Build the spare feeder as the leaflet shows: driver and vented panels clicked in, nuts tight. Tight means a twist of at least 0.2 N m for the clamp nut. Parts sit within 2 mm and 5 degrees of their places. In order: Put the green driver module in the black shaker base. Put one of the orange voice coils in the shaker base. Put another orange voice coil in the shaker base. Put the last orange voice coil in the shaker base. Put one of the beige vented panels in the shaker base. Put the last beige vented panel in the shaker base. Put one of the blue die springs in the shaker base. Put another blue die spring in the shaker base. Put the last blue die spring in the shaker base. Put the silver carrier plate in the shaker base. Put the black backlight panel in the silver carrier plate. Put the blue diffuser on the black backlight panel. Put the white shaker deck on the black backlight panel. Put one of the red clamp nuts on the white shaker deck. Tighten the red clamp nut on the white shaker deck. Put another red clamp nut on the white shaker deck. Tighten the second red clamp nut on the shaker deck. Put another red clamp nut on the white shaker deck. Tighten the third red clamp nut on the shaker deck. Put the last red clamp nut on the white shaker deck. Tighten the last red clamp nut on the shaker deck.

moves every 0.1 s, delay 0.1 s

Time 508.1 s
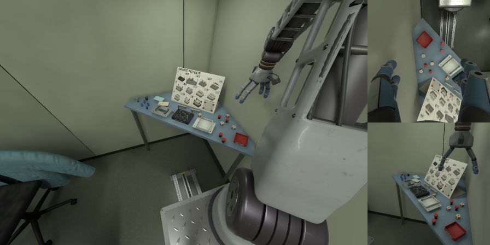C547 R586595388500600500405500469126t518426647i518574647m482574647r482426647e557483312

hold
R500502501
R499506502e499505503
R499512502e497510505
R499518502e495515506
R500522501e495517506
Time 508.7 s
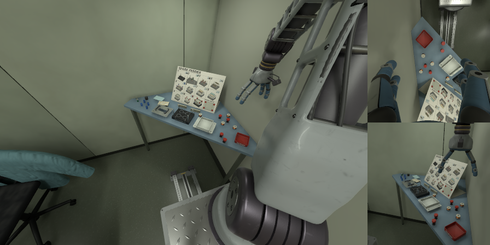C547 R587595385500600500405500470126t518426647i518574647m482574647r482426647e557481311

R500527501e496519508
R500526500e497519507
R500523500e496518505
R500520500e496518504
R500521500e496518504
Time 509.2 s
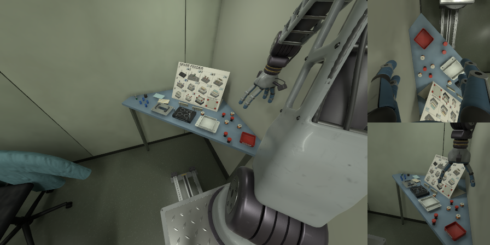C547 R592591380500600500405500468126t518426647i518574647m482574647r482426647e561474308

R500521499e496518504
R500520499e496518503
R500520500e496518503
R500521499e497519503
R501523499e497519504
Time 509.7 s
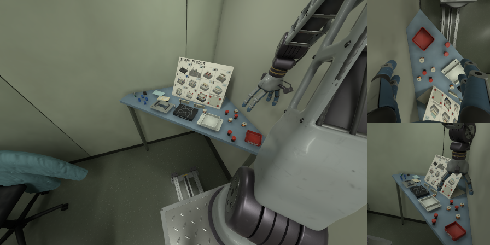C547 R592596368500600500405500470126t518426647i518574647m482574647r482426647e558477299

R501522499e497519503
R500521499e497519503
R500520499e497519502
R500520499e497519502
R500520499e497519501
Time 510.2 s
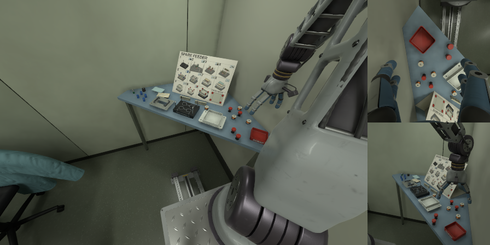C546 R597598364500600500405500469126t518426647i518574647m482574647r482426647e562478296

R501517499e497519500
R501512499e497515499
R500506499
hold
R500500500
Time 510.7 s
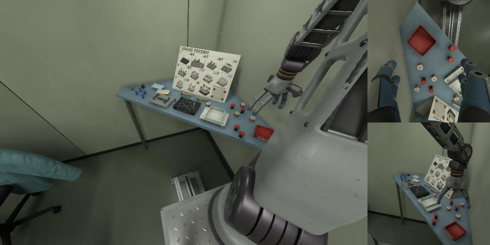C547 R594595359500600500404500470126t518426647i518574647m482574647r482426647e556476293

hold
hold
B502500502
B510500509
B523500521
B537500533
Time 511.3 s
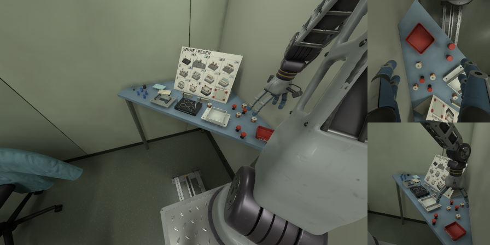C547 R592595361500600500405500470126t518426647i518574647m482574647r482426647e556476293

B549499543
B557496551
B562494556
B563493557
B560490556
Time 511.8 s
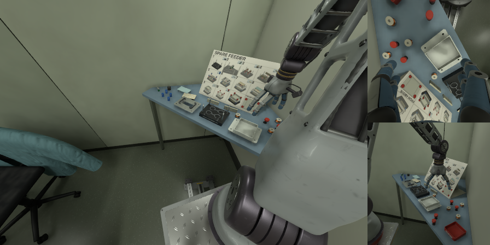C547 R592593366500600500405500468126t518426647i518574647m482574647r482426647e559475296

B554488552
B546488545
B535489535
B523492523
B511497511
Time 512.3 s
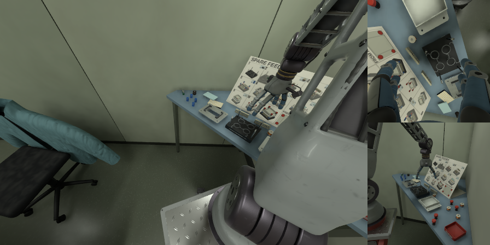C547 R592593365500600500406500467126t518426647i518574647m482574647r482426647e558474296

hold
hold
hold
hold
hold
R493497507t500503500i500498500m500498500r500502500
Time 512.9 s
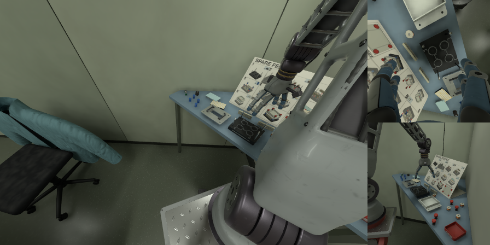C547 R594593364500600500405500467126t518426647i518574647m482574647r482426647e558474297

R484495515501501500500t500506500i500494500m500494500r500506500
R473502526502501501500t500509500i500491500m500491500r500509500
R465510534503501501500t500510500i500490500m500490500r500510500
R461514539504502501500t500509500i500490500m500490500r500510500
R461512540505502501500t500507500i500490500m500490500r500510500
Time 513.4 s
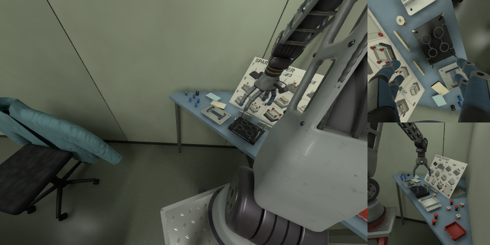C547 R583594374499600502405500469112t518436647i518564647m482564647r482436647e555475301

R461511539505502502500t500505500i500489500m500489500r500511500
R460510538505502502500t500505500i500489500m500489500r500511500
R459510538505502502500t500506500i500489500m500489500r500511500
R459511538505502502500t500507500i500489500m500489500r500511500
R461511538505503502500t500508500i500489500m500489500r500511500
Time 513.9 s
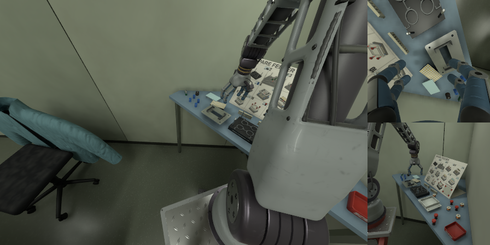C547 R562599394497599510404500472086t518446647i518548647m482548647r482452647e549480313

R462510538505503501500t500508500i500489500m500489500r500511500
R461510539506502501500t500509500i500489500m500489500r500511500
R460510540506502501500t500509500i500488500m500488500r500512500
R460512539505502502500t500509500i500488500m500488500r500512500
R460512538505502502500t500509500i500488500m500488500r500512500
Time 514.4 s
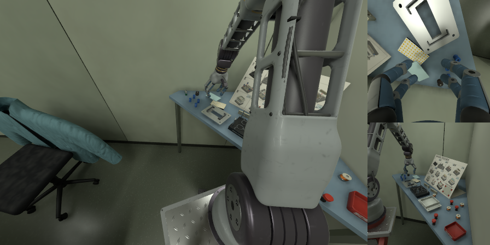C547 R540605414496598519403501477056t518460647i518531647m482531647r482469647e541488326

R460512538505503501500t500510500i500494500m500494500r500506500
R460512539505503501500t500511499i500494499m500494499r500506499
R460513539505502501500t500511499
R460513538505502501500t500506500
R460512536505502501500t500504500i500499500m500499500r500501500
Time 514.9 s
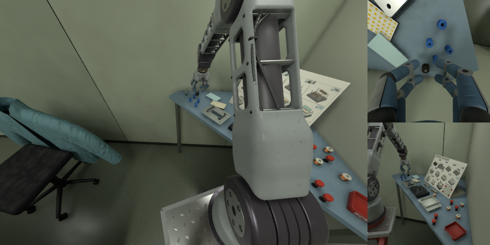C547 R519611435495596527402500481028t518476646i518519646m482519646r482481646e531500339

R462511535505501501500t500500501
R469512528504501501500t500504499i500493498m500493498r500507498
R479515519t500501500i500499500m500499500r500501500
R490510510t500502500i500498500m500498500r500502500
R496504504501500500500t500501500i500503501m500503501r500497501
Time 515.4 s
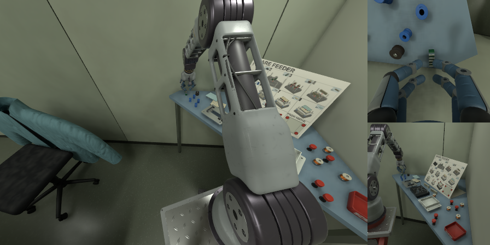C547 R501618450495594533401500484018t518481646i518515645m482515645r482485645e521514348

hold
Rt500501500
hold
hold
R501500499
hold
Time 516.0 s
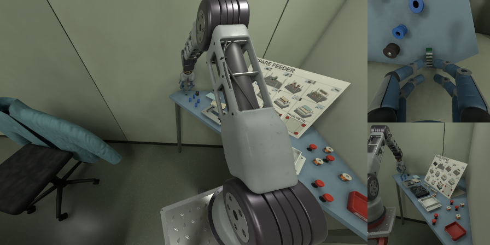C547 R500619451495594534401500484020t518482647i518518646m482518646r482482646e521515349

hold
hold
R499504503507500501500t500498500i500502500m500502500r500498500
R497509506513499502500
R497514504510499502500i500502500m500502500
R498515501
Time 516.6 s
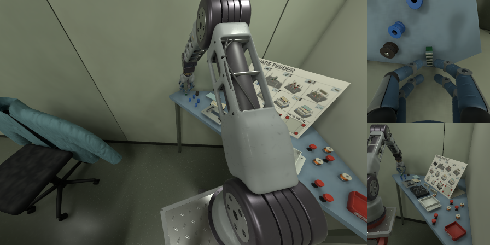C547 R499621452493591542401500483022t518481647i518519646m482519646r482481646e521513348

R499510500
hold
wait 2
Rt500503500i500497500m500497500r500503500
Rt500505500i500495500m500495500r500505500
Rt500505500
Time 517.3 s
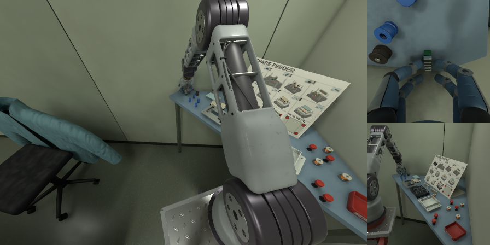C547 R499625453492589545401500483023t518481647i518519646m482519646r482481646e520515349

Rt500505500i500495500m500495500r500505500
Rt500505500i500495500m500495500r500505500
Rt500505500i500495500m500495500r500505500
Rt500499500i500500499m500495500r500505500
Ri500500499m500495500r500505500
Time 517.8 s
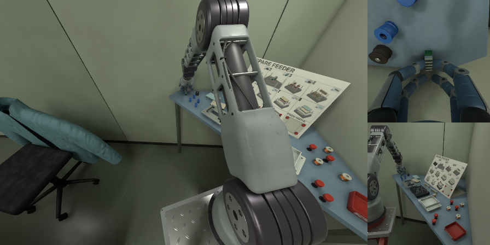C547 R499624453492589545401500483011t518487647i518514647m482512647r482488647e521515349

R500501500t500499499m500495500r500505500
Rm500495500r500505500
Rt500510497i500488496m500489495r500511495
Rt500518492i500476489m500478487r500522487
Rt500524488i500468482m500470479r500530479
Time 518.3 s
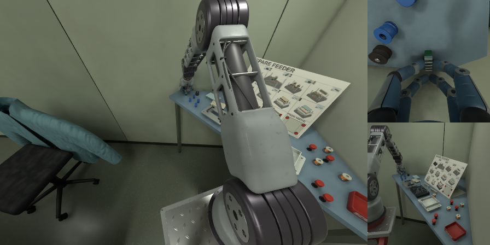C547 R499625453492589545401500483011t518487646i518514646m482506647r482494647e521515349

R500497500
R500492500i500468481m500470480r500529480
R500486500
R499480500
R499482500
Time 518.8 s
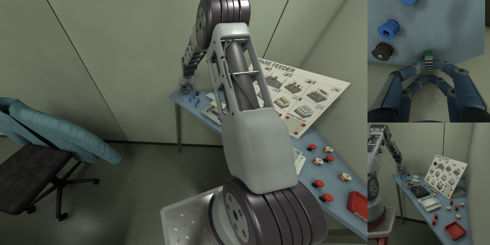C547 R499622453492589545401500483008t518489646i518513646m482505645r482495645e521513348

R499490500
hold
hold
R506494491500509500500
R513488482500518500500
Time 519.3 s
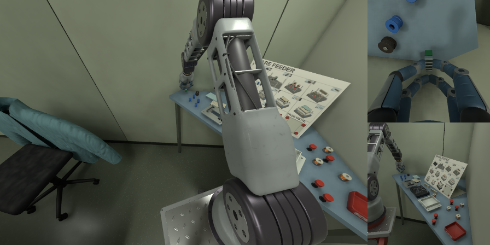C547 R498617453492589545401500483008t518489646i518513646m482505645r482495645e521511346

R517487475500525500500
R520493472499529499500
R522495470499533499500
R525496469500536500500
R526497468500538500500
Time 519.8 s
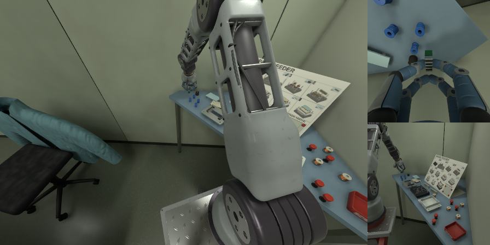C547 R508612440512589543404500527008t518489646i518513646m482505645r482495645e520502338

R525498468499538500500
R524498470499538500500
R524497472499538500500
R523495473499539500500
R522495472499539500500
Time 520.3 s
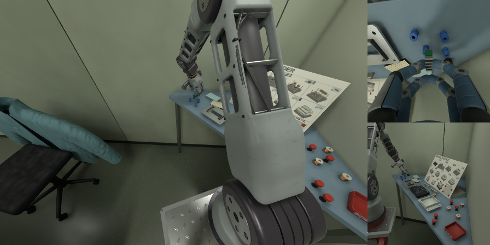C547 R523611424536590526443500582008t518489646i518513646m482505645r482495645e520498335

R523496472500538500500
R524496472500538500500
R524497472499538500500
R523498473499538500500
R523498473499538500500
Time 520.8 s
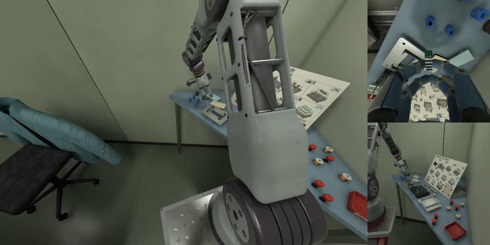C547 R535609409544590497508499600008t518489646i518513646m482505645r482495645e524498335

R522496474499538500500
R522495474500538500500
R524496475500537500500
R526496474500537500500
R528497473499538501500
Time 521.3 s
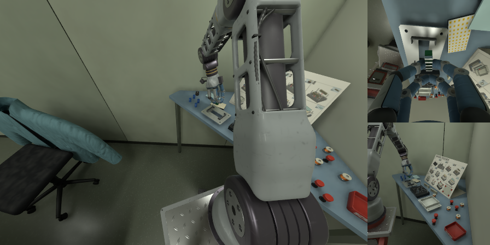C547 R548607394532590470570500571008t518489646i518513646m482505645r482495645e534497336

R528497472500538501500
R527497472500537500500
R526496470500537500500
R527497469500537500500
R528497468500537500500
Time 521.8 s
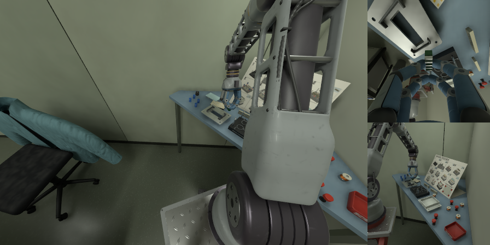C547 R561605379504590457599500511008t518489646i518513646m482505645r482495645e549492331

R528498467500538500500
R529503465500538500500
R529510465500537500500
R525519471500531500500
R518525481500523500500
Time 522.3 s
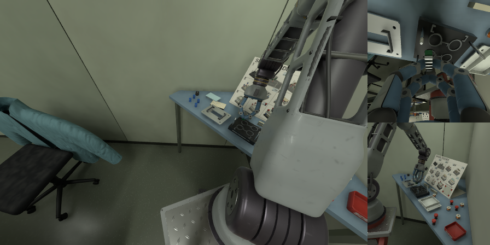C547 R576606362476590464583500445008t518489646i518513646m482505645r482495645e564487319

R510522491500514500500
R504511496
hold
hold
hold
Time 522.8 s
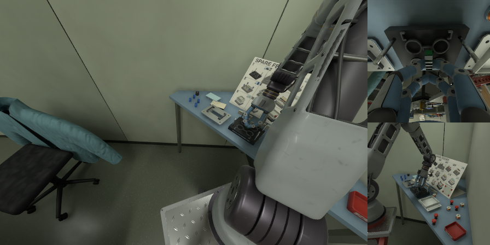C547 R581614357468590471568501427008t518489646i518513646m482505645r482495645e571488319

R499502501501500500500
R498504501502500501500
R498506500
R499507499
R499507500
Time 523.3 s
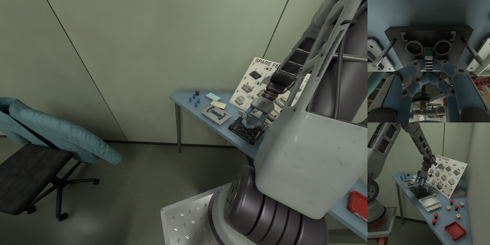C547 R580616357467590472568503427008t518489646i518513646m482505645r482495645e571489319

R499506500
R499506500
R500505500
R500505500t500523488i500469483
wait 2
R500498499
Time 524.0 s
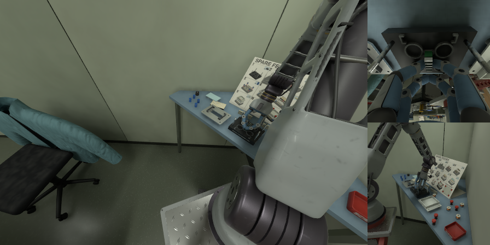C547 R580618357467591473568503427007t518489646i518512645m482505645r482495645e571490320

R500493499
R500491500
R500491501
hold
hold
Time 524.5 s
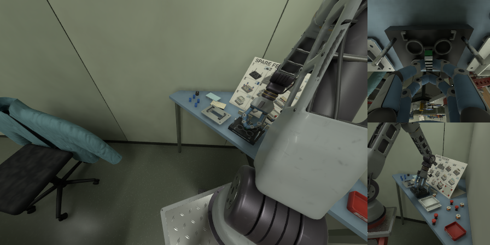C547 R580615357467590473568503427008t518489646i518513646m482505645r482495645e570488318

R500500500
hold
R500500500499500501500
R500502501498500502500
R501504501498501503500
R501505501
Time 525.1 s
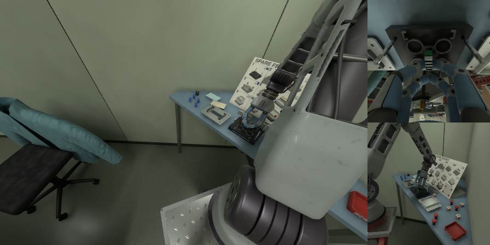C547 R580615357466590471568502427008t518489646i518513646m482505645r482495645e571489319

R501506501499500501500
R500506501
R500506500
R500506499
R500507499
